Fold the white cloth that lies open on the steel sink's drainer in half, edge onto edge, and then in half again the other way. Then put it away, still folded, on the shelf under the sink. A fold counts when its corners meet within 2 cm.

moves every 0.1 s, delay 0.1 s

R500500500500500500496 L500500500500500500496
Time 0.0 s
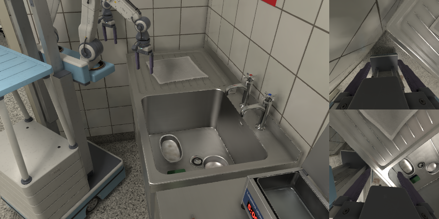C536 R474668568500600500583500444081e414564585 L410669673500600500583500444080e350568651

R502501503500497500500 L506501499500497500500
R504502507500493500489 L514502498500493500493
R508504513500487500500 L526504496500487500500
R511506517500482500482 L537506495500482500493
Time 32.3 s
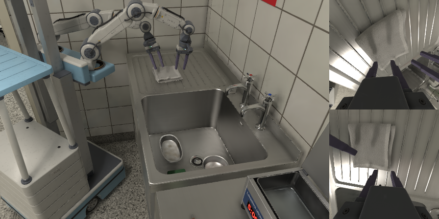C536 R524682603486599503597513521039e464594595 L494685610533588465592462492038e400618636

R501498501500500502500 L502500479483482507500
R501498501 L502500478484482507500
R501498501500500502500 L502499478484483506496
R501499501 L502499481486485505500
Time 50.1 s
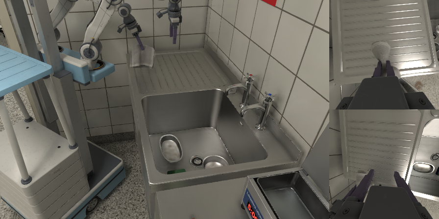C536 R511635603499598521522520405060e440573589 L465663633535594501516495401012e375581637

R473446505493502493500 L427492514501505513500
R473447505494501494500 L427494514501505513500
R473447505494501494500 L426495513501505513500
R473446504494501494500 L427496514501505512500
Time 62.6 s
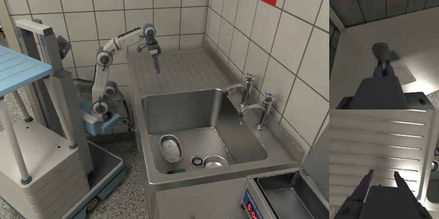C536 R490687607517598503519500402060e415658592 L476855645578563496495500400012e405744645

L495531544500491500500
L496528540500492500500
L496524535500493500500
L497517527500494500500
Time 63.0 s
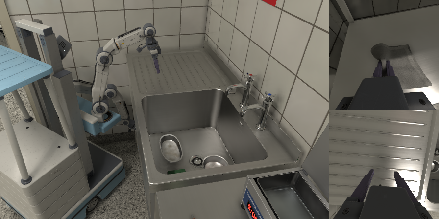C536 R490687607517598503519500402060e415658592 L475865658578563502503500400012e403754652

L498512520500495500500
L498507512
hold
hold
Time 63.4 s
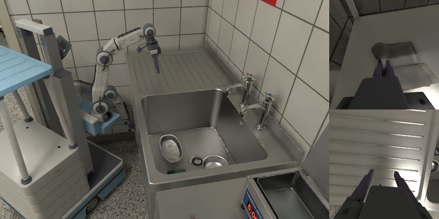C536 R490687607517598503519500402060e415658592 L474868664578563505507500400012e401759656

hold
L500500500500499500500
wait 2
L500499500500499500533
L500497500
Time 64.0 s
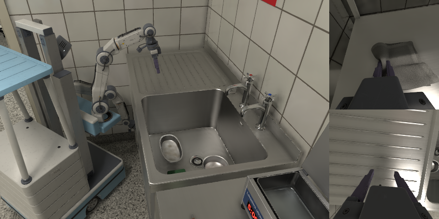C536 R490687607517598503519500402060e415658592 L474869664578563506508500400012e401759656

L498489500
L494479499
L487469498500500502500
L478464497500499504500
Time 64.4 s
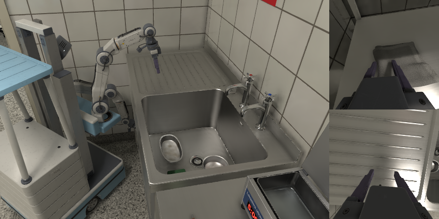C536 R490687607517598503519500402060e415658592 L473865664578563507509500400045e402756656

L467463495500499507500
L457463492499498509500
L451464491499498512500
L448464491498497514500
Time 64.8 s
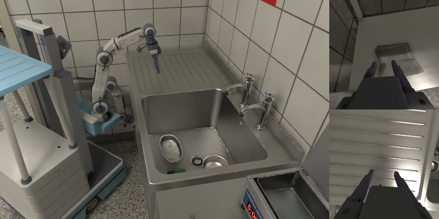C536 R490687607517598503519500402060e415658592 L463854663573568507510500401045e404740656

L447464491498497516500
L447465491498496517500
L453470491498497516500
L461477493498497513500
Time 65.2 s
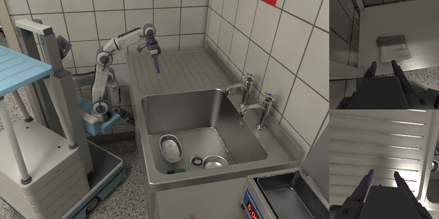C536 R490687607517598503519500402060e415658592 L446842660560579508514500401045e402721654

L475486496499498509500
L487493498
hold
hold
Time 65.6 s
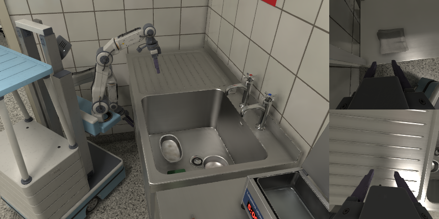C536 R490687607517598503519500402060e415658592 L438838659552585509516501401045e399711652

hold
hold
hold
hold
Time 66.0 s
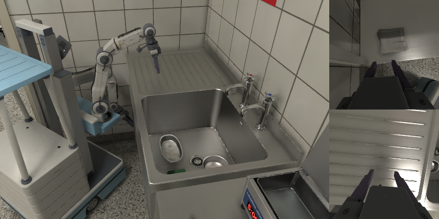C536 R490687607517598503519500402060e415658592 L438838659552585509516501401045e399710652

hold
hold
hold
hold
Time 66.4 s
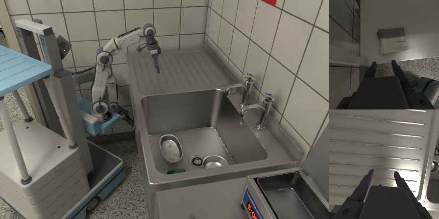C536 R490687607517598503519500402060e415658592 L438838659552585509516501401045e399710652

done
